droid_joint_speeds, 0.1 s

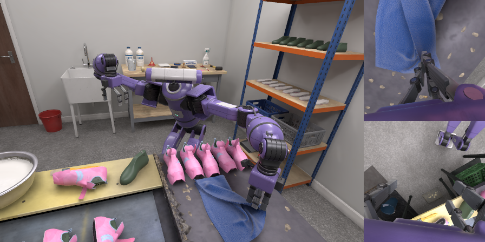R joints 128 103 -52 125 -55 111 -119, 412 -263 214, 0 0 -100, 0 100 0, 128. L joints 112 91 -70 47 96 -97 63, 622 624 69, -1 0 -100, -98 18 1, 1. Torso joints 270. Camera 1222 578 663, -81 -38 -45, -45 89 5

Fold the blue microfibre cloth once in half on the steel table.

[-0.01, 0.00, -0.01, -0.02, -0.02, 0.00, -0.02, 0.00, 0.18, -0.24, -0.05, -0.26, -0.27, -0.16, -0.21, 0.96, 0.000]
